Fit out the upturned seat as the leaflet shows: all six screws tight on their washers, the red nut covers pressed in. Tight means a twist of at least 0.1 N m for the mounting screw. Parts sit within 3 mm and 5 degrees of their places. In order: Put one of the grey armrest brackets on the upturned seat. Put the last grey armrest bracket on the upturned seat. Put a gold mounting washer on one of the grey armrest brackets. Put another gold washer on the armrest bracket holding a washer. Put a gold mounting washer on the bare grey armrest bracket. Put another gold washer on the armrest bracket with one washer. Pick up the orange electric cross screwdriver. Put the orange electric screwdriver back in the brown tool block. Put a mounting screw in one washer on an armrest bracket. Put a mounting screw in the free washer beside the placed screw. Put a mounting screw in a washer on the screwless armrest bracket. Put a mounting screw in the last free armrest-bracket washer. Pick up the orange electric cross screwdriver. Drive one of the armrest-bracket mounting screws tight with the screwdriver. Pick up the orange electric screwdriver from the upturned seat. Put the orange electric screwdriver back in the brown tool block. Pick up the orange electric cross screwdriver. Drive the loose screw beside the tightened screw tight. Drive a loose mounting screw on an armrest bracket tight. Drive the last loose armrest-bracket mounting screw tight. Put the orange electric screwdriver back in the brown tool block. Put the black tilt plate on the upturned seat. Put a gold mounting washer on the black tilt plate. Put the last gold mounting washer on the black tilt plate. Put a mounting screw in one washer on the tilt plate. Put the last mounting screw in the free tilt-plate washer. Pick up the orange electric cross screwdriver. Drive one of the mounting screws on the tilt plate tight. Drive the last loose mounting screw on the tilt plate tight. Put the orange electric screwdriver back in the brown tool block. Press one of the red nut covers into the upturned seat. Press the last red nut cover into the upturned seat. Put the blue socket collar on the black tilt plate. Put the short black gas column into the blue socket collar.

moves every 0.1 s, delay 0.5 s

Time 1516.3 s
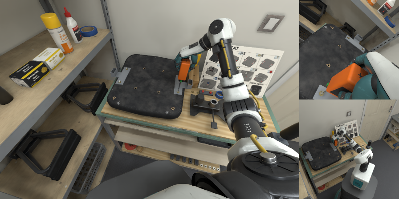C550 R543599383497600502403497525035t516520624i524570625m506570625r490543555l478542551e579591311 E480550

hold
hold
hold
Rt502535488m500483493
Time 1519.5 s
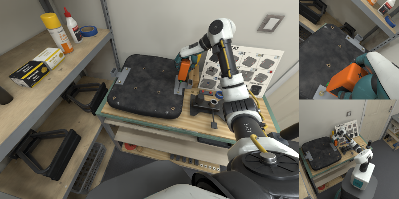C550 R543599383498600501403497525035t517520624i523570625m507570625r490543555l478542551e579591311 E480550

hold
hold
hold
hold
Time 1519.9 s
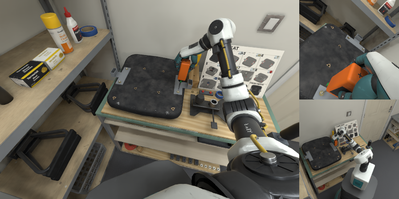C550 R543599383498600501403497525035t516520624i523570625m507570625r490543555l478542551e579591311 E480550

hold
hold
hold
hold
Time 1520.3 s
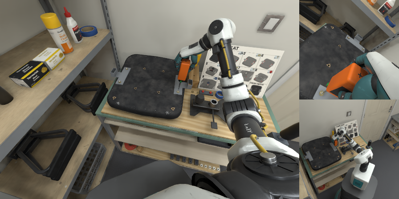C550 R543599383498600501403497525035t516520624i523570625m507570625r490543555l478542551e579591311 E480550

hold
hold
hold
hold
hold
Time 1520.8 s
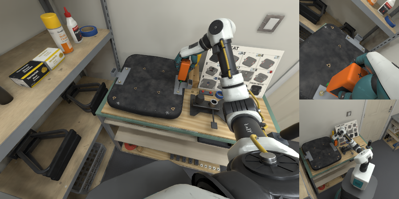C550 R543599383498600501403497525035t516520624i523570625m507570625r490543555l478542551e579591311 E480550

hold
hold
hold
hold
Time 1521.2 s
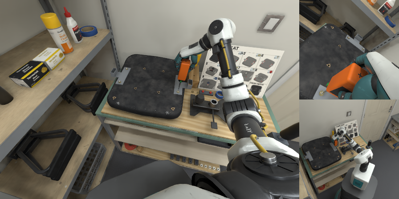C550 R543599383498600501403497525035t516520624i523570625m507570625r490543555l478542551e579591311 E480550

hold
hold
hold
hold
